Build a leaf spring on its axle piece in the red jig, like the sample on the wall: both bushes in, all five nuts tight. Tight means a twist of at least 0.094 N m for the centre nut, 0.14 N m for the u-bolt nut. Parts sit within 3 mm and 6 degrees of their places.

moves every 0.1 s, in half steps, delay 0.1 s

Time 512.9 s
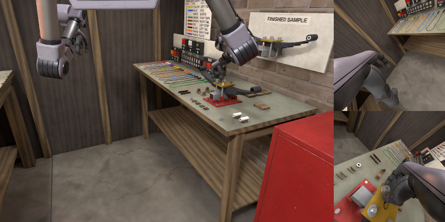C525 R573595563509599510431499572013t515527625i522566625m505544574r489540565l473537559e572535464 L389555554500600500500500400038t515490615i524418617m505457574r489460566l473462559e394551463

R499496502500380504500t500506500i499495500
R498494503500398504500t500506500
R494496501500440504500t500501500i500499500
R496500500499478502500t501506498i500495498m500500499r500500499
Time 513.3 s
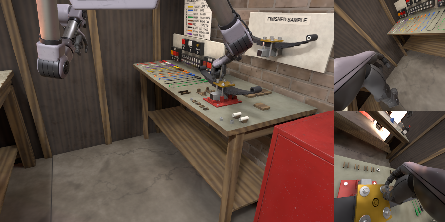C525 R573594563499599514401497514007t515531625i522562626m505544574r489540566l473537559e570531483 L389555555500600500500500400038t515490615i524418617m505457574r489460566l473462559e394551463

Rt501510496i499490496m500500497r500500497l500500498
Rt501507498i500493498
Rt501506498m500500497r500500497l500500497
Ri499493498m500500497r500500497
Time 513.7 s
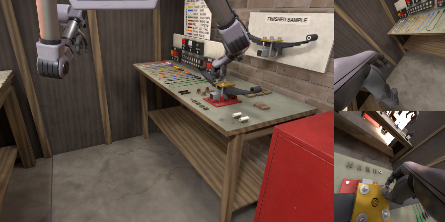C525 R573594563499599513401497512004t514533624i522561625m505544571r489540563l473537557e569531484 L389555554500600500500500400038t515490615i524418617m505457574r489460566l473462559e394551463

Rt501507498m500500497l500500498
Rm500500497r500500497l500500498
Rt501508498m500500497r500500497l500500498
Rt502508498i500492497m500500497l500501498
R500498500m500500497r500501497l500501498
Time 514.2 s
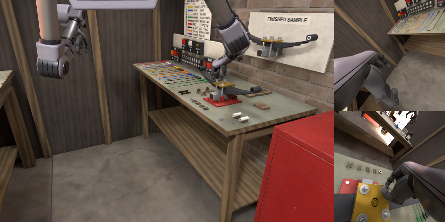C525 R572594563499599513401497512004t514533624i522560625m505544567r489540559l473537554e569531484 L389555554500600500500500400038t515490615i524418617m505457574r489460566l473462559e394551463

Rt502509498m500500497l500501498
Rl500501498
Ri499491497m500501498r500501499
Rr500502499l500501499
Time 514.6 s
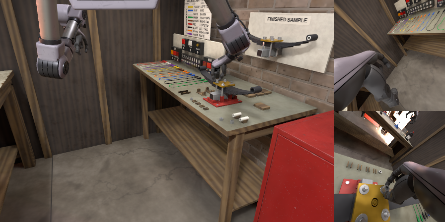C525 R572594563499599513401497512004t515533624i522560625m505544563r488541557l473539552e569531484 L389555554500600500500500400038t515490615i524418617m505457574r489460566l473462559e394551463

R502498501500506500500t502510497i499490497l500501499
R503500499500546500500t502511497
R503500499500592500500i499489496
R500500496500614500500t502513496i499488496
R499500497502616501500i499487495
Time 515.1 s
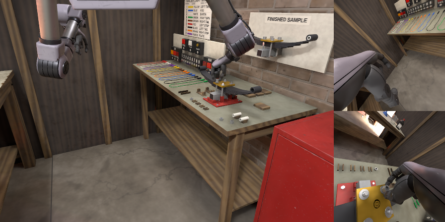C525 R573594563505599512414498552004t514534624i522560625m505545563r488543556l472540551e573534468 L389555554500600500500500400038t515490615i524418617m505457574r489460566l473462559e394551463

R498500499502614501500
R498500499503616499500t504512496
R498500499501618498500
R498500499501624498500
